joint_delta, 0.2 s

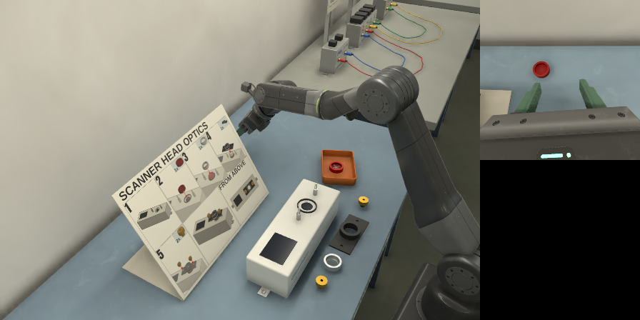R joints 6 47 56 20 40 -31, 808 -94 884, 64 15 -76, 23 -97 0, 66. Torso joints 291. Base. Camera 78 791 1666, 50 -61 -62, -79 -62 -3

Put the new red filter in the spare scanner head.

R490541431555546413500 B500500500
